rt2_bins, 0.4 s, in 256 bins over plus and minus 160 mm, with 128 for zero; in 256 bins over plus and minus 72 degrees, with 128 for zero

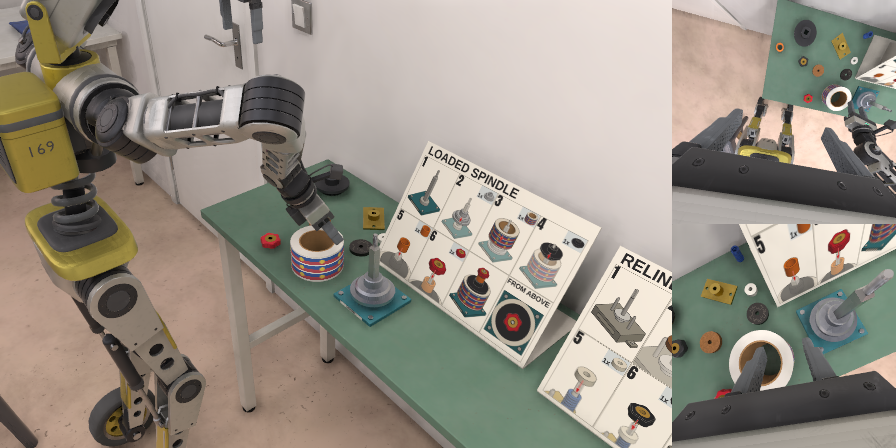R 385 -341 130, 49 -12 -87, -23 -97 0, 50. L 404 -12 471, 0 0 -100, 0 -100 0, 110. Base. Camera -264 -1153 893, 51 63 -58, 78 -63 0

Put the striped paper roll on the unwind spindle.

0 129 132 115 128 128 140 138 128 128 128 128 128 128 0 128 128 128
